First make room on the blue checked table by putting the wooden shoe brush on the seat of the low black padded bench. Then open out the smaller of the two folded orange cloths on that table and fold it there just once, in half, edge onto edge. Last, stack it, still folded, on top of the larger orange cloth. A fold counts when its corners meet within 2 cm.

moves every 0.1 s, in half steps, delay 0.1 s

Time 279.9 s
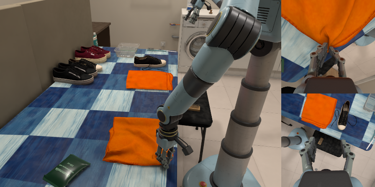C529 R581565628458590492472496596075e646547572 L524654395500600500582500558004e550526369

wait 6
L499490506500498500500
L498480512500494500500
L499480520
L499486524500496500500
L500494528
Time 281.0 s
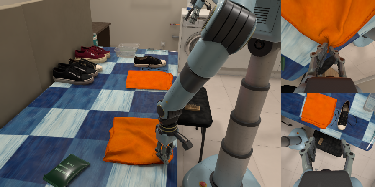C529 R581565628458590492473496596075e646547572 L523651397500600500580500560004e547523369

L500500528
L503510520
L505516509
L509518495
L510514484
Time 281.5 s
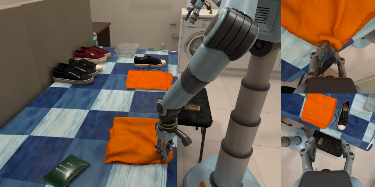C529 R581565628458590492472496596075e646547572 L524652403500600500580500561004e549527370

L506506485
L503502493
hold
hold
L499498496
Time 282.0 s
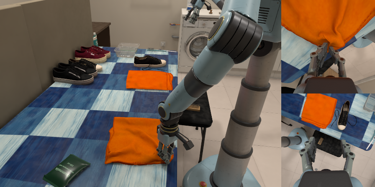C529 R581565628458590492472496596075e646547572 L525654401500600500580500561004e551528370

L499496492
hold
hold
hold
L500500500500500500524
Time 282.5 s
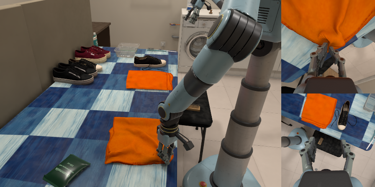C529 R581565628458590492472496596075e646547572 L525653400500600500580500561004e551527369

hold
hold
hold
hold
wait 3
L498488498
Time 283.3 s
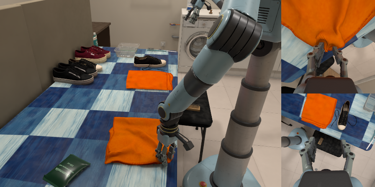C529 R581565628458590492472496596075e646547572 L525653400500600500580500561028e551527369

L496468499
L492458499493504497500
L486460500484510490500
L476466499480518487500
L466472501484524488500
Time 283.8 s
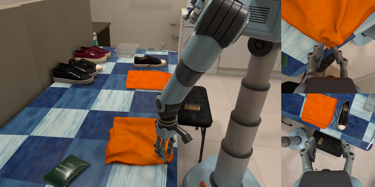C529 R581565628458590492473496596075e646547572 L523646399503600495581501558028e541519371

L460478500493528491500
L455484496501532494500
L453488497506534497500
L453490497506534497500
L453490499506536497500
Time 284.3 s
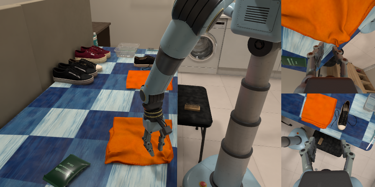C529 R581565628458590492472496596075e646547572 L512641399507599488594497535028e530514377

L453488499506536499500
L453488497506534499500
L453488497506534497500
L463492497506526499500
L482496499504514499500
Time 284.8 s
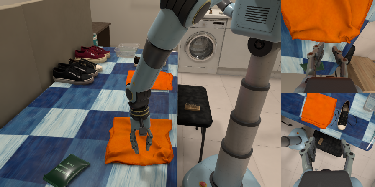C529 R581565628458590492472496596075e646547572 L501638398506599490600494506028e524510381

L498498498500504500500
hold
hold
hold
L512504498500486502500
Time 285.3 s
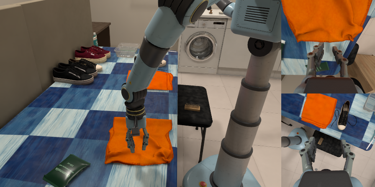C529 R581565628458590492472496596075e646547572 L498638398506599492600494497028e523510381

L525510494498470502500
L531512493498464502500
L531510493498464502500
L529510494498466502500
L529510494496466503500
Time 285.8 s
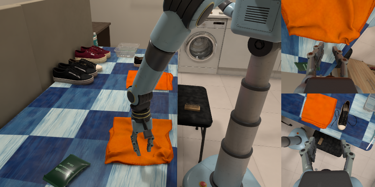C529 R581565628458590492472496596075e646547572 L502640397506599492598495517028e526511379

L531510493496464503500
L531510493498464502500
L531510493498464502500
L529510494498464502500
L529510494498466502500
